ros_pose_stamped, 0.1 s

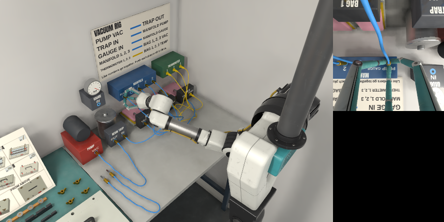R 803 -188 195, 92 -6 -38, 24 85 47, 9, tips 0 -12 197, 10 5 198, -8 6 196. Base. Camera -149 555 1101, 51 -57 -64, -74 -67 0
pose: {position: {x: 0.8031, y: -0.1876, z: 0.1945}, orientation: {x: 0.241, y: 0.794, z: 0.129, w: 0.543}}
gripper: {position: 0.0090}
thumb: {thumb_x: 0.0000, thumb_y: -0.0115, thumb_z: 0.1967}
index: {index_x: 0.0105, index_y: 0.0052, index_z: 0.1977}
middle: {middle_x: -0.0077, middle_y: 0.0055, middle_z: 0.1965}
base: {forward: 0.0000, left: 0.0000, turn_left: 0.000}

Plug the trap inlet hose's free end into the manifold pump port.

pose: {position: {x: 0.8122, y: -0.1895, z: 0.1931}, orientation: {x: 0.242, y: 0.794, z: 0.128, w: 0.542}}
gripper: {position: 0.0271}
thumb: {thumb_x: 0.0000, thumb_y: 0.0122, thumb_z: 0.1868}
index: {index_x: -0.0221, index_y: -0.0131, index_z: 0.1803}
middle: {middle_x: 0.0200, middle_y: -0.0108, middle_z: 0.1825}
base: {forward: 0.0002, left: 0.0000, turn_left: 0.000}
